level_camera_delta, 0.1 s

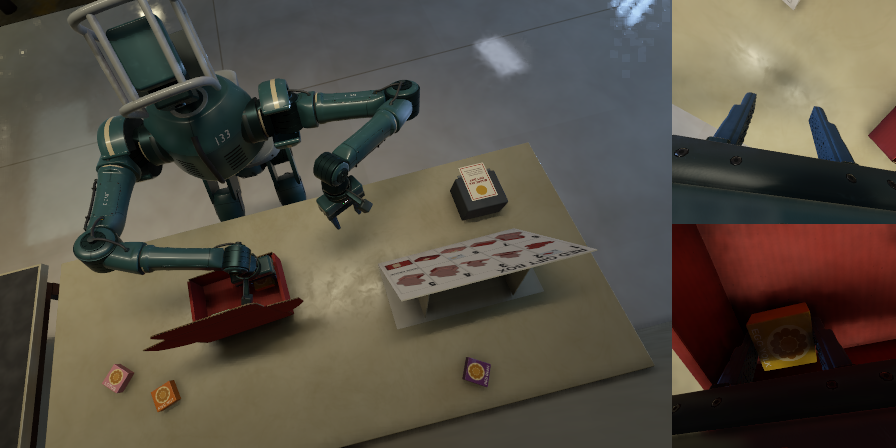R -306 935 202, 0 100 -2, -95 0 -30, 56. L -48 815 341, 10 99 -13, -80 0 -60, 60. Base. Camera 962, -9 93 37, 100 10 0

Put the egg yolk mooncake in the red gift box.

R500505500500499500496 B500500500
